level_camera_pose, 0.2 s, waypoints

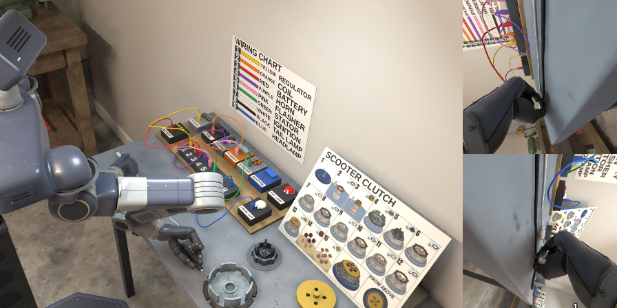R -62 1104 857, 52 54 -66, 81 -5 59, 2, tips 13 35 124, 15 60 126, 7 44 74, -10 40 66, -22 39 59. L -343 1104 1246, -47 54 70, -81 6 -58, 0, tips 13 -37 125, 15 -61 127, 6 -44 74, -10 -40 66, -21 -39 59. Base. Camera 1114, 2 63 77, 100 -4 0
R485776464552554434581495559002t500500500i500500500m500500500r500500500l500500500 L414776562453554570419506442000t500500500i500500500m500500500r500500500l500500500 B500500500

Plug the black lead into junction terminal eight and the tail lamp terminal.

R484777464551555433581496559000t502504500i501493499 L414777562453554569419504442000t502497499i501510497
